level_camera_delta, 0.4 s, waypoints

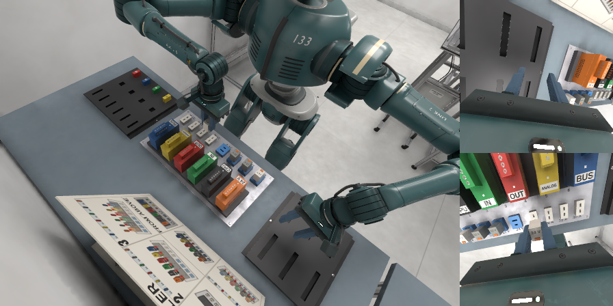R -1 579 475, 0 100 0, -74 0 67, 21. L 231 605 170, -42 91 3, -70 -34 63, 46. Base. Camera 668, 10 84 54, 99 -11 0

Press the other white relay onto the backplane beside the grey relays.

R551523466499500500479 L500500500500500500500 B500500500
